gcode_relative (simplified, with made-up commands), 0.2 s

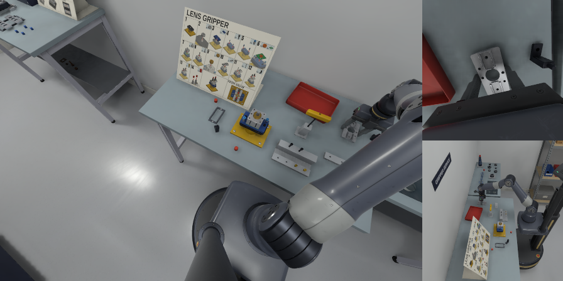R 600 -178 14, 0 0 -100, -7 -100 0, 56. Base. Head 30 64. Camera -5 184 611, 38 22 -90, 50 -87 0

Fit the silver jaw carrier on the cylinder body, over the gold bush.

G91 G1 X0.4 Y0.2 Z1.3 A-0.1 B0.2 C0.0 S45.8
